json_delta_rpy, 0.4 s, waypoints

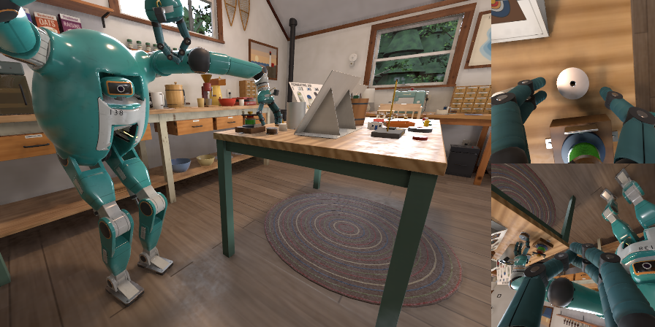R 481 -47 1063, -20 50 -84, -82 -56 -13, 0, tips 0 -3 145, 12 3 146, -12 3 146. L 610 400 839, 29 -12 -95, -42 -91 -2, 82, tips 0 50 146, 12 -49 146, -12 -49 147. Base. Camera 945 -552 936, -43 86 -29, 90 44 -2

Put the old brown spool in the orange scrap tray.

{"right": {"position": {"x": 0.1, "y": 0.1, "z": 0.1}, "thumb": {"thumb_x": 0.0, "thumb_y": 2.8, "thumb_z": -1.3}, "index": {"index_x": 0.0, "index_y": -2.3, "index_z": -1.0}, "middle": {"middle_x": 0.0, "middle_y": -2.9, "middle_z": -1.4}}, "left": {"position": {"x": 8.5, "y": -3.6, "z": -34.0}, "rotation": {"roll": 0.1, "pitch": -0.1, "yaw": 0.1}, "thumb": {"thumb_x": 0.0, "thumb_y": 0.3, "thumb_z": 0.0}, "index": {"index_x": 0.0, "index_y": 0.3, "index_z": -0.1}, "middle": {"middle_x": 0.0, "middle_y": -0.4, "middle_z": 0.0}}, "base": {"forward": 0.1, "left": 0.1, "turn_left": 0.0}}
